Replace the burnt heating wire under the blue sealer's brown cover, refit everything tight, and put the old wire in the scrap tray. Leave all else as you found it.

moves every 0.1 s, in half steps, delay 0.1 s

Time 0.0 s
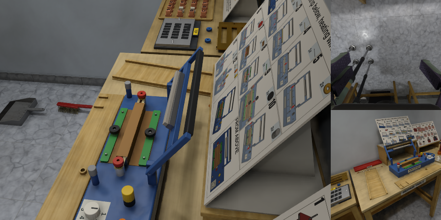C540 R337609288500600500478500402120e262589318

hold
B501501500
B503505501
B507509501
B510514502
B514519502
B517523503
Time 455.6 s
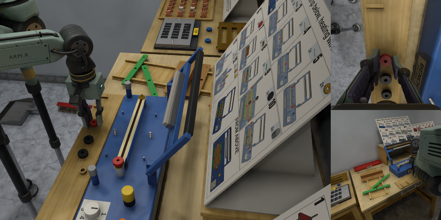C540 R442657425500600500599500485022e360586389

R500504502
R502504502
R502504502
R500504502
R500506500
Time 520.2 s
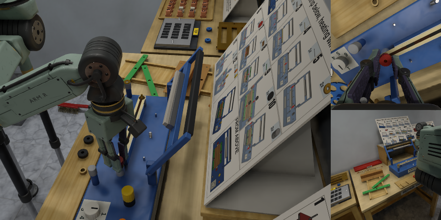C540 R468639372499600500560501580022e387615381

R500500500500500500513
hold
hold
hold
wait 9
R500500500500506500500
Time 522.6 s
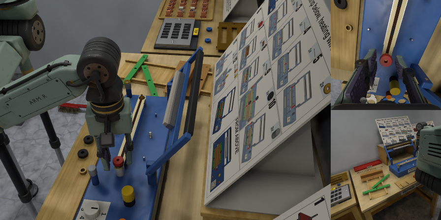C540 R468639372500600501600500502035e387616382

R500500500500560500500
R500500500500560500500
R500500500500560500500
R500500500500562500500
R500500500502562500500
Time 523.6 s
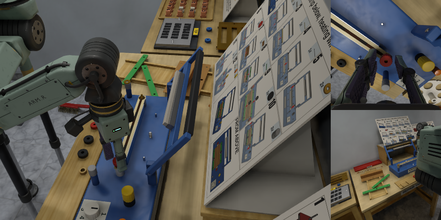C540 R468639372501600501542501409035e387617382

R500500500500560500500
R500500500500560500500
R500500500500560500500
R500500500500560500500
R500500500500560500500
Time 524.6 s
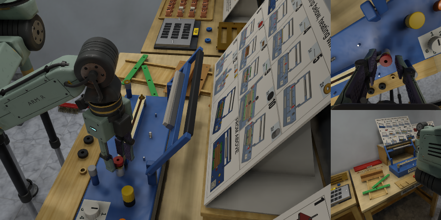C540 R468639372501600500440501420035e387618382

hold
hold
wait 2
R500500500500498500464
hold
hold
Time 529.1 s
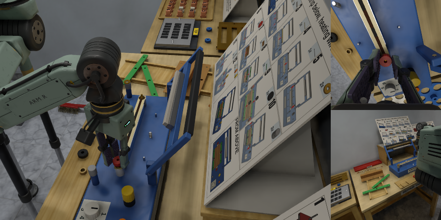C540 R468639372500600501589501455022e388616382

R500500500500420500500
R500500500500422500500
R500500500500420500500
R500500500500422500500
R500500500500422498500
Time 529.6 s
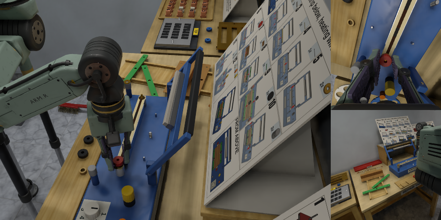C540 R468639372499600501596501528022e388616381

R500500500500420498500
R500500500500430500500
R500500500500458500500
hold
hold
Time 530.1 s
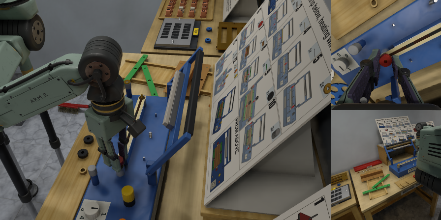C540 R468639372499600500561501579022e388616381

hold
hold
R500498500
Re496486499
R500500500e500500500
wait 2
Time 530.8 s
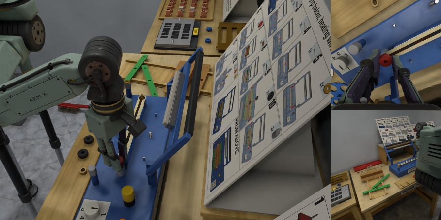C540 R468639372499600500561501580022e387615381

hold
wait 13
R500500500500500500515
R500500500500500500513
hold
hold
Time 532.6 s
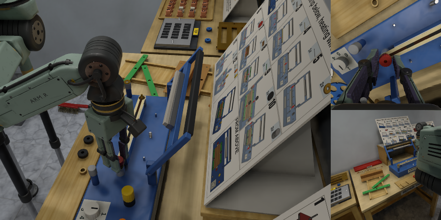C540 R468639372499600500561501580031e388616381

hold
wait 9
R500500500500506500500
R500500500500528500500
R500500500500550500500
R500500500500560500500
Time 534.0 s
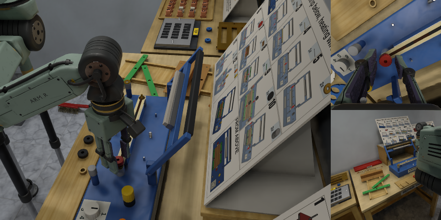C540 R468639372499600500568501574035e388616381

R500500500500560500500
R500500498500560500500
R498500498500562500500
R498500500500562500500
R500500502500560500500
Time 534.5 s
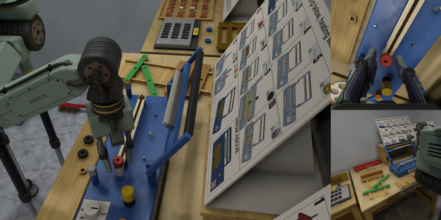C540 R468639372499600501597501524035e388616381

R500500500500560500500
R500500500500560500500
R500500500500560500500
R500500500500560500500
R500500498500560500500
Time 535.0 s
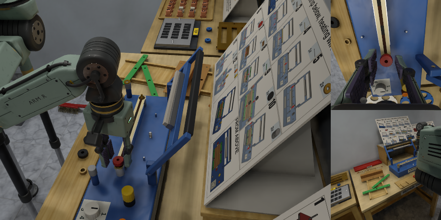C540 R468639372500600501595501467035e387616381

R500500498500562500500
R500500500500560500500
R500500500500560500500
R500500500500560500500
R500500500500560500500
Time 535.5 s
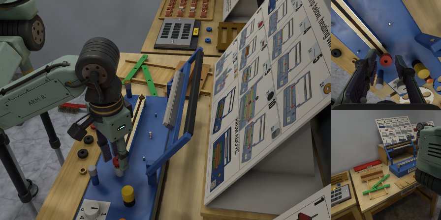C540 R468639372500600501561501421035e387617382

R500500500500562500500
R500500500500562500500
R502500500502560500500
R502500500502560500500
R500500500500560500500
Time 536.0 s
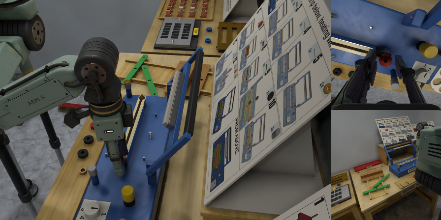C540 R468639372501600501507501400035e387617382

R500500502500562500500
R500500502500560500500
R500500500500560500500
R500500500500556500500
R500500500500532500500
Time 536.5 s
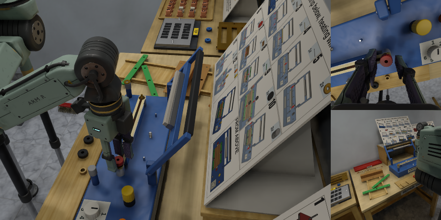C540 R468639372502600500451501413035e387618382

hold
hold
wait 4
R500500500500500500464
hold
hold
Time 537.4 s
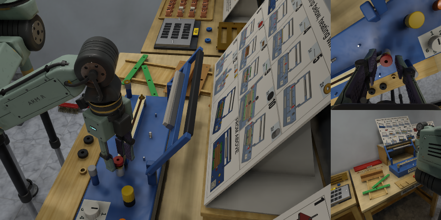C540 R468639372502600500439501420035e387618382

hold
hold
hold
R500500502
hold
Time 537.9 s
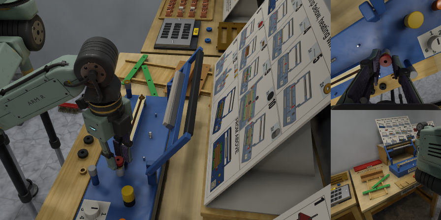C540 R468639372502600500439501421023e387618382

hold
R500500500
hold
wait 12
R500500500500492500500
R500500500500464500500
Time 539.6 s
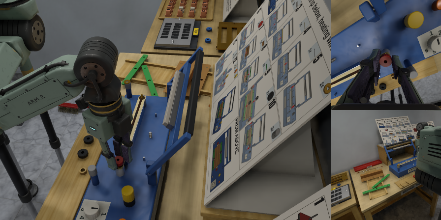C540 R468639372502600500439501420022e387618382

R500500500500436500500
R500500500500424500500
R500500500500422500500
R500500500500420500500
R500500500500422500500
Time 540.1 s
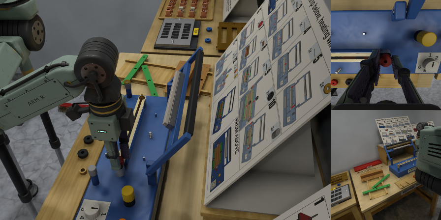C540 R468639372501600501491501400022e387618382

R500500500500422500500
R500500500500422500500
R500500500500422500500
R500500500500420500500
R500500502500422500500
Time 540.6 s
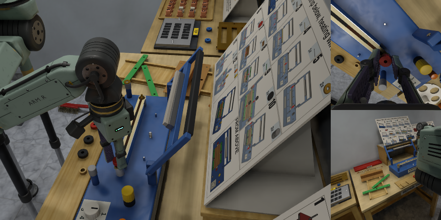C540 R468639372500600502561501421022e388617382

R500500502500422500500
R500500500500422500500
R500500500500422500500
R500500500500420500500
R500500500500422500500
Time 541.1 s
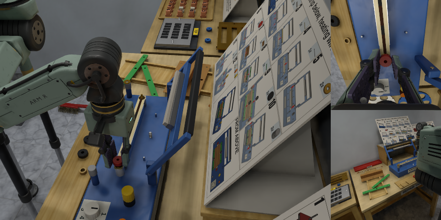C540 R468639372499600501599501483022e388616381

R500500500500422500500
R500500500500422500500
R500500500500422498500
R500500500500422498500
R500500500500428500500
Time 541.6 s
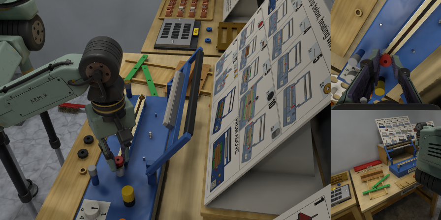C540 R468638372499600501584501555022e388616381

R500500500500456500500
hold
hold
hold
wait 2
R500498500e496488499
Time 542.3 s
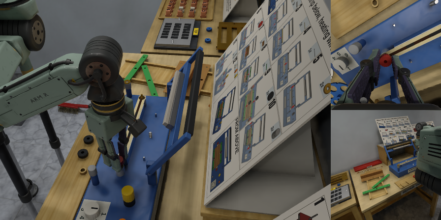C540 R468638372498600500561501580022e388615381

hold
R500496502e494484501
hold
R500500500e500506500
hold
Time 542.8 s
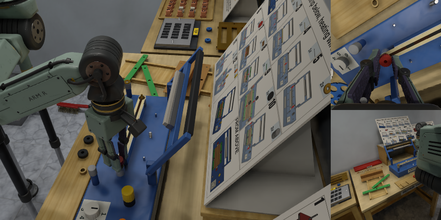C540 R468638372498600500561501579022e386613381

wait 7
R500500502
hold
hold
hold
hold
R500500500
hold
hold
R500500500500500500514
R500500500500500500513
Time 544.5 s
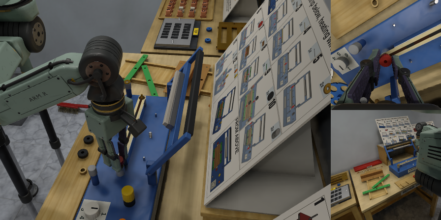C540 R468638372498600500561501579022e387614381

hold
hold
hold
hold
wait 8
R500500500500514500500
